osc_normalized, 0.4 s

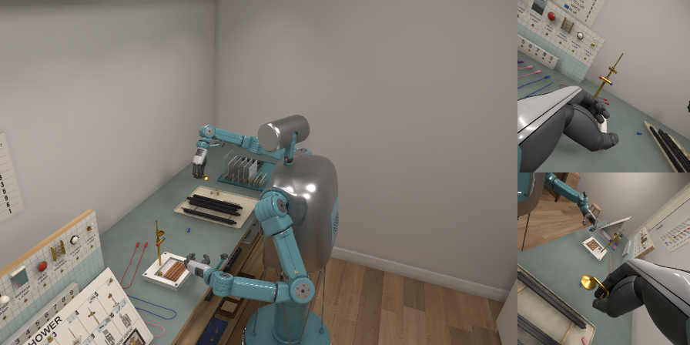R 558 -116 234, 0 0 -100, 0 100 0, 2, tips 15 37 124, 21 52 125, 4 55 126. L 348 302 111, 36 -89 -26, -93 -38 0, 31, tips 15 -23 125, 21 -70 125, 4 -70 125. Base. Camera -230 1374 1125, 27 -85 -46, -94 -34 6

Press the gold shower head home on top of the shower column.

[0.000, 0.000, 0.000, 0.000, 0.000, 0.000, 1.00, 0.000, 0.000, 0.000, 0.000, 0.000, 0.000, 0.000, 0.000, 0.000, 0.000, 0.000, 0.000, 0.000, 0.000, 0.000, 0.35, 0.000, 0.000, 0.000, 0.000, 0.000, 0.000, 0.000, 0.000, 0.000, -0.061, 0.681, -0.005]
